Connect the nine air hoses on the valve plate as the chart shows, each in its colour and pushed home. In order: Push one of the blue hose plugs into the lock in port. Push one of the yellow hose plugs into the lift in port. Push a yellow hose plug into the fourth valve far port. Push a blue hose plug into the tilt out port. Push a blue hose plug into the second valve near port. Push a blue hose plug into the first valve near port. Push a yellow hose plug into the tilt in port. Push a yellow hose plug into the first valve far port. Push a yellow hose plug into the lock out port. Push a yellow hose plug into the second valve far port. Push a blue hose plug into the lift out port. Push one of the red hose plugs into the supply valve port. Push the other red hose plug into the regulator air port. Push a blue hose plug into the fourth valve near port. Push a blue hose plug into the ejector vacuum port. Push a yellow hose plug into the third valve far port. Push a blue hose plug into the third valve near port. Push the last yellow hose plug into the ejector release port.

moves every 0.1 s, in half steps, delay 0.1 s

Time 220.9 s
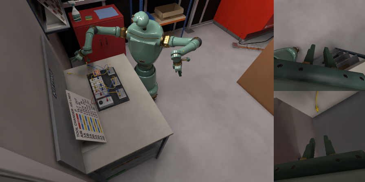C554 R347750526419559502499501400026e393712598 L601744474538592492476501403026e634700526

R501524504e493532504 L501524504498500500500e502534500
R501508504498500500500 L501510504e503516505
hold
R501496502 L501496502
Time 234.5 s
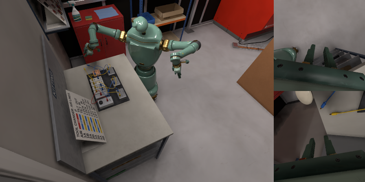C554 R370751550436574519516537408028e393711612 L601748475538592491476500403026e634704527

R485562529468554513500
R488568524468552513500
R490574518470550516500
R493576513472546516500
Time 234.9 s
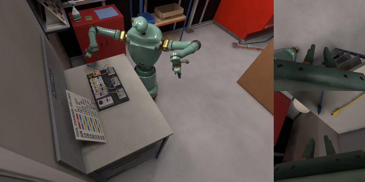C554 R367765556436573526477515404028e391717613 L601748475538592491476500403026e634704527

R496578507476538513500
R499576506482528508500
R500560502
R500540500496504501500
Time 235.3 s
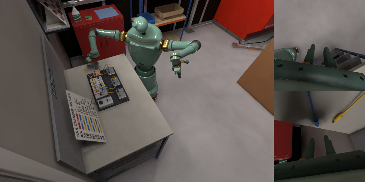C554 R367780557437572530458500409028e389723610 L601748475538592491476500403026e634704527

R502518500
hold
hold
hold
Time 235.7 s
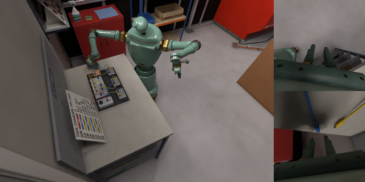C554 R367783557437572529457499410028e389724610 L601748475538592491476500403026e634704527

R502516499
R507534497
R507538497502502500500
R502532499
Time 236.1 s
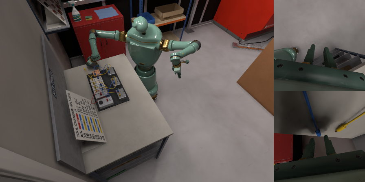C554 R368788556437572530457500410028e389726608 L601748475538592491476500403026e634704527

R500522500e499502494
R500514502e500498500
hold
R502502500
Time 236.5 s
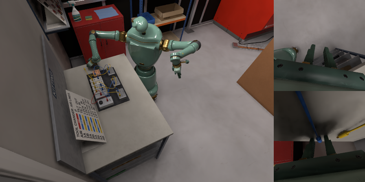C554 R368791556437572530457500410028e389726606 L601748475538592491476500403026e634704527

hold
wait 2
R502502500499500498472
hold
hold
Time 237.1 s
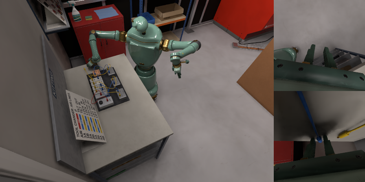C554 R368791556437572530457500410013e389726606 L601748475538592491476500403026e634704527

hold
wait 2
R500480500
R500456500
R500418500495500495500
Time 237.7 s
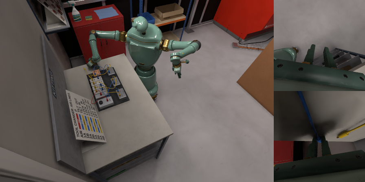C554 R368790556437572530457500410013e389726607 L601748475538592491476500403026e635704527

R501394502491500488500
R505380497485500478500
R511380490480502473500
R518384474477502468500
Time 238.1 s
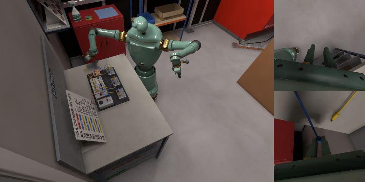C554 R368767555446581523457497410013e390719615 L601748475538592491476500403026e635704527

R528390457476502464500
R539404437474502461500
R551422424472504461500
R558446409471504458500
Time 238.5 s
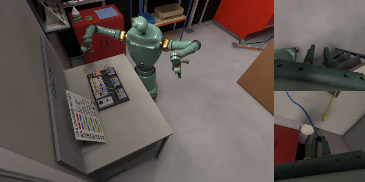C554 R375746545470595508453493412013e393711609 L601748475538592491476500403026e634704527

R562464400471504456500
R565480396472504454500
R566488394472504454500
R566494392472504454500e509520436
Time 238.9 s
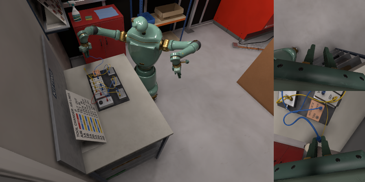C554 R386739527497600492449492415013e394710599 L601748475538592491476500403026e634704527

R566498392472504452500e510524439
R566512394474504455500
R562528400476504455500
R554556410477504458500
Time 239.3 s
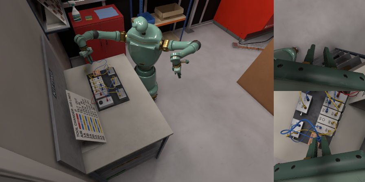C554 R402740501532590472444495418013e397718582 L601748475538592491476500403026e634704527

R544580424480504461500
R531596448483504465500
R518600465486504472500
R508590483490502481500
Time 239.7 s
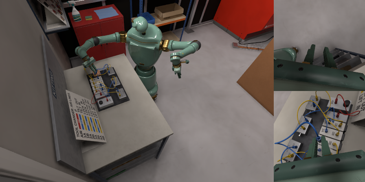C554 R411757487554574461441500419013e396734578 L601748475538592491476500403026e634704527

R504576493494502490500
R500556498
R500536500
R500518502500500500500
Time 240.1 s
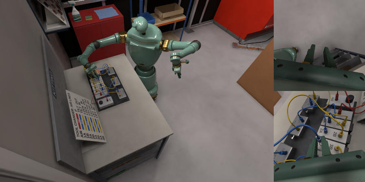C554 R412771486558569457441501420013e395741579 L601748475538592491476500403026e634704527

hold
hold
hold
hold
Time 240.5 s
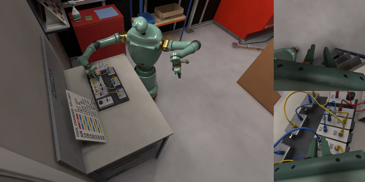C554 R412772486559569457441501420013e395741580 L601748475538592491476500403026e634704527

hold
hold
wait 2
R501510502500500498500
R503522503499502496500
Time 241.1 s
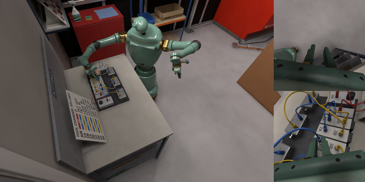C554 R412772486559569457441501420013e395741580 L601748475538592491476500403026e634704527

R502520500
R502512500
R502510500
R500512502
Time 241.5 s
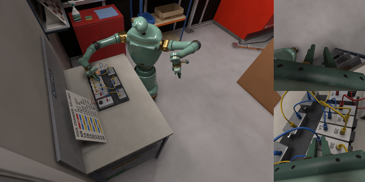C554 R412777486559568457440502420013e395744580 L601748475538592491476500403026e634704527

R500508502
hold
hold
hold
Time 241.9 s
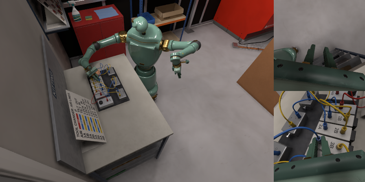C554 R412777486559567456440501420013e395744581 L601748475538592491476500403026e634704527

hold
R500512500
R500520500
R500524500
R500526500
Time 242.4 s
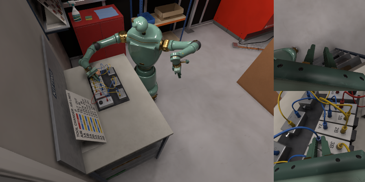C554 R412779486560567456440501420013e395745581 L601748475538592491476500403026e634704527

R500522500
hold
R500512500
R500506500
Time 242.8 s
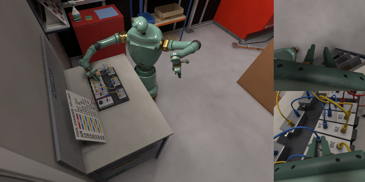C554 R412780486560567456440501420013e395746581 L601748475538592491476500403026e634704527

hold
hold
hold
hold
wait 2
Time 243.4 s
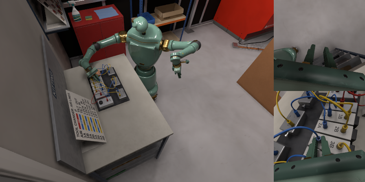C554 R412780486560567456440501420013e395746581 L601748475538592491476500403026e634704527

R500502502
R500498502502500500515
R502498500502500500513
R502498500
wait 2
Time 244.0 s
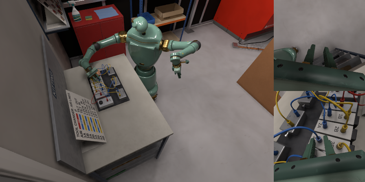C554 R412780486559568457440502420025e395745580 L601748475538592491476500403026e634704527

hold
hold
R489482512
R477464521
R465432529
